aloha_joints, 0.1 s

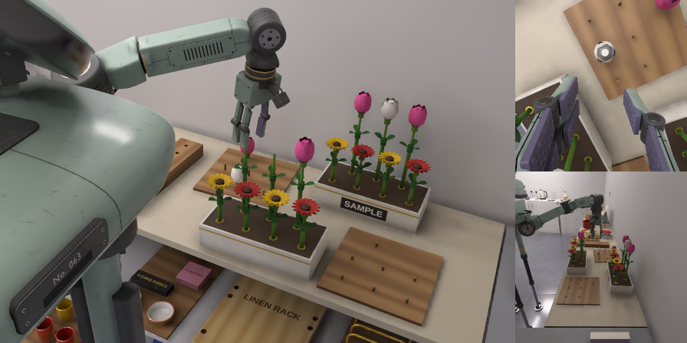R joints -38 109 76 93 76 106 60, 733 -79 190, 7 12 -99, 88 -47 0, 47. Torso joints 603. Base. Camera -278 -447 799, 79 27 -55, 35 -94 4
[-0.657, 1.910, 1.333, 1.626, 1.332, 1.843, 1.041, 0.39, 0.603, 0.000, 0.000, 0.000]

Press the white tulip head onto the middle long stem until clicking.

[-0.691, 1.854, 1.387, 1.626, 1.395, 1.795, 1.080, 0.39, 0.603, 0.000, 0.000, 0.000]
